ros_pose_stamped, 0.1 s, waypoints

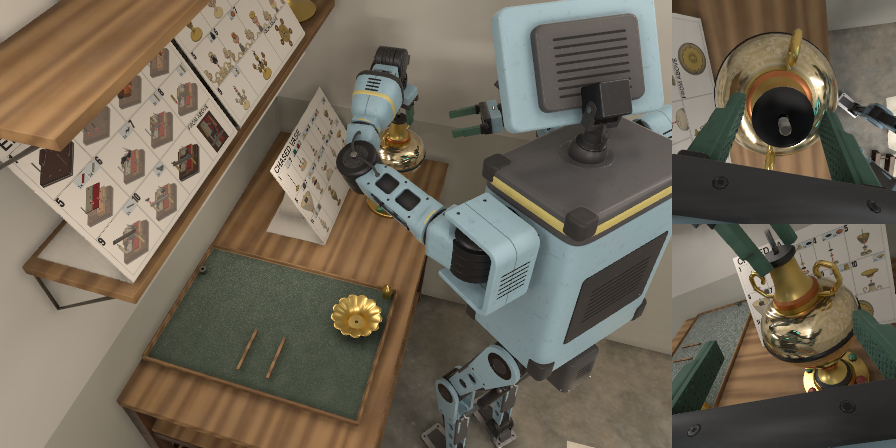R 462 -95 325, 53 81 -25, 79 -58 -20, 110. L 559 29 340, 11 -27 -96, -93 -37 0, 63. Base. Camera -439 818 1274, 58 -34 -74, -51 -86 -1
right_pose: {position: {x: 0.4622, y: -0.0954, z: 0.3246}, orientation: {x: -0.731, y: -0.305, z: -0.504, w: 0.345}}
right_gripper: {position: 0.1096}
left_pose: {position: {x: 0.5586, y: 0.0293, z: 0.3405}, orientation: {x: 0.817, y: -0.557, z: 0.123, w: 0.084}}
left_gripper: {position: 0.0628}
base: {forward: 0.0000, left: 0.0000, turn_left: 0.000}

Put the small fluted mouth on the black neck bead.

right_pose: {position: {x: 0.4622, y: -0.0952, z: 0.3234}, orientation: {x: -0.731, y: -0.305, z: -0.504, w: 0.345}}
left_pose: {position: {x: 0.5543, y: 0.0381, z: 0.3612}, orientation: {x: 0.818, y: -0.556, z: 0.124, w: 0.080}}
base: {forward: 0.0000, left: -0.0001, turn_left: -0.001}
